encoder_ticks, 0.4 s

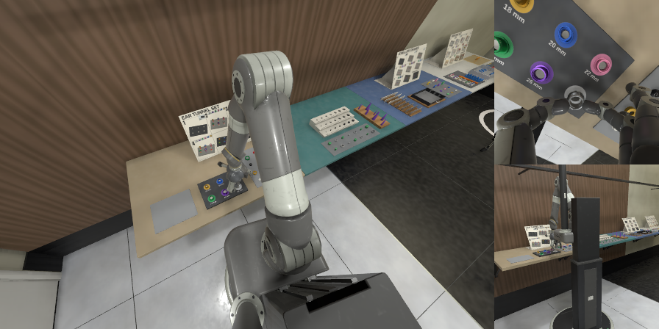R joints -3 35 7 130 -22 18 66, 452 65 48, 1 -1 -100, 72 -70 1, 20, tips 0 -24 158, 30 95 176, 0 19 160, -30 95 176. Torso joints 862. Base. Camera 10 137 870, 55 -16 -82, -28 -96 0
2009,2444,2128,3526,1794,2257,2797,20,0,-24,158,30,95,176,0,19,160,-30,95,176,862,0,0,2048

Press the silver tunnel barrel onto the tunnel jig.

2006,2447,2123,3528,1794,2250,2801,5,0,-19,156,30,96,176,0,11,156,-30,96,176,862,0,0,2048
